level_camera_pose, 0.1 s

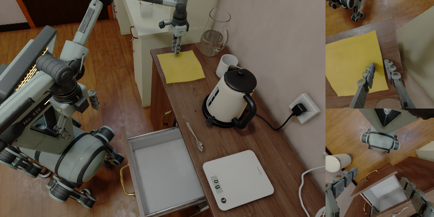R -213 599 317, 0 100 0, 47 0 88, 116. L 119 734 831, 1 100 -4, -25 5 97, 30. Camera 1563, 6 84 54, 100 -7 0
R447650329500600500547500588116 L530684458501600496475505597030

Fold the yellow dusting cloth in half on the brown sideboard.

L530685458
